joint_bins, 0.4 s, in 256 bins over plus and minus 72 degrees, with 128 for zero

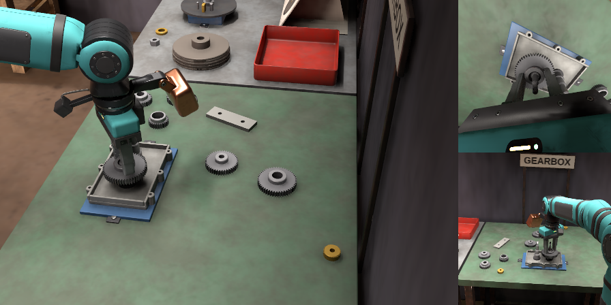R joints 19 -5 110 0 75 -19, 568 -177 911, 0 0 -100, 0 100 0, 38. Camera 379 -986 1563, 35 70 -62, 89 -46 -1

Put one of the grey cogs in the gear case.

128 128 129 128 127 128 66
